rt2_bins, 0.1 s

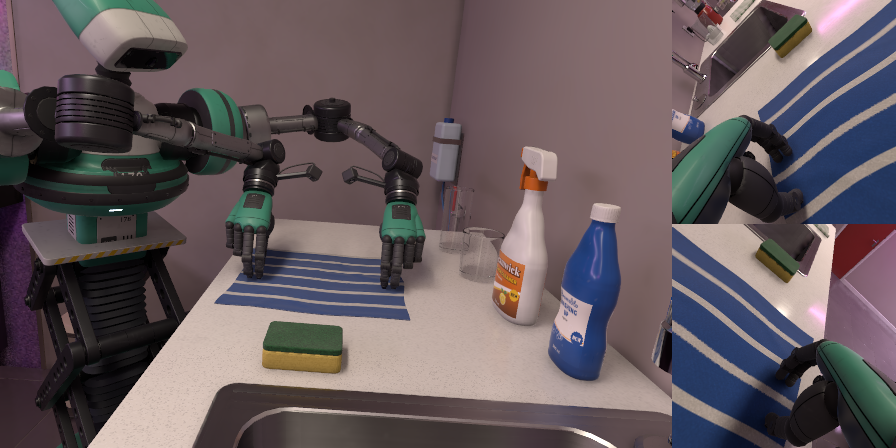R 355 136 15, 0 0 -100, 68 -74 0, 40, tips 15 19 124, 24 74 125, 6 74 125, -10 40 66, -21 39 60. L 529 305 15, 1 0 -100, -67 74 -1, 40, tips 15 -19 124, 23 -74 125, 6 -74 125, -10 -40 66, -21 -39 60. Camera 1009 -329 304, -68 69 -24, 70 71 7

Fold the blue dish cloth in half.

0 128 127 127 128 128 128 172 128 128 128 128 128 128 128 128 128 128 128 128 128 128 128 128 128 128 128 128 128 173 128 128 128 128 128 128 128 128 128 128 128 128 128 128 128
